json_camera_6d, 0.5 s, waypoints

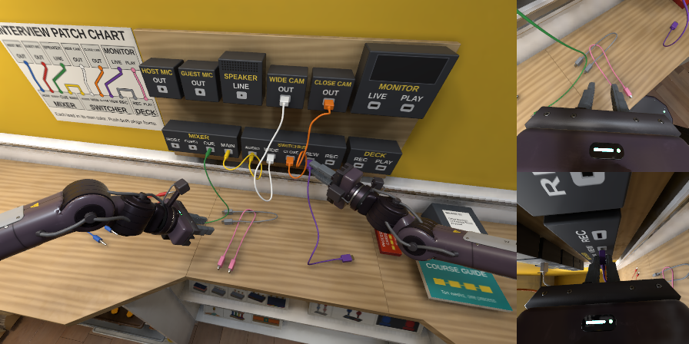R 154 -12 618, -66 -52 54, 0 72 70, 11. L -144 145 604, 49 30 82, 61 55 -57, 30. Base. Head -2 44. Camera 656, 0 -72 -70
{"right": {"position": [0.154, -0.012, 0.618], "rotation": [0.754, -0.458, 0.470, 0.002, 0.718, 0.696], "gripper": 0.011}, "left": {"position": [-0.144, 0.145, 0.604], "rotation": [0.624, -0.776, -0.089, 0.606, 0.553, -0.571], "gripper": 0.030}, "base": [0.000, 0.000, 0.000], "head": [-0.042, 0.768]}

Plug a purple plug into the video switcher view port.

{"right": {"position": [0.155, -0.018, 0.625], "rotation": [0.758, -0.456, 0.467, 0.004, 0.718, 0.696], "gripper": 0.000}, "left": {"position": [-0.144, 0.145, 0.605], "rotation": [0.624, -0.776, -0.089, 0.606, 0.553, -0.572], "gripper": 0.030}, "base": [0.000, 0.000, 0.000], "head": [-0.042, 0.768]}
